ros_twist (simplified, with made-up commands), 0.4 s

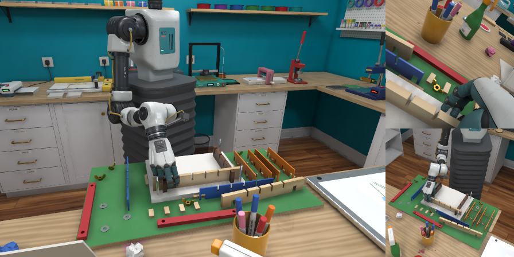R 452 -307 59, 6 12 -99, 87 -49 -1, 25, tips 16 26 124, 25 67 126, 6 66 125, -10 41 57, -22 41 52. Base. Camera 971 -729 522, -65 65 -39, 70 72 2

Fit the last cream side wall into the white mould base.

twist: {linear: {x: -0.001, y: 0.000, z: 0.001}, angular: {x: 0.00, y: 0.00, z: 0.00}}
gripper: {position: 0.026}
thumb: {thumb_x: -0.003, thumb_y: 0.006, thumb_z: 0.001}
index: {index_x: -0.004, index_y: -0.008, index_z: 0.000}
middle: {middle_x: 0.003, middle_y: -0.007, middle_z: 0.003}
ring: {ring_x: 0.000, ring_y: 0.002, ring_z: 0.008}
little: {little_x: -0.002, little_y: -0.002, little_z: 0.008}
cmd_vel: {linear: {x: 0.000, y: 0.000}, angular: {z: 0.000}}
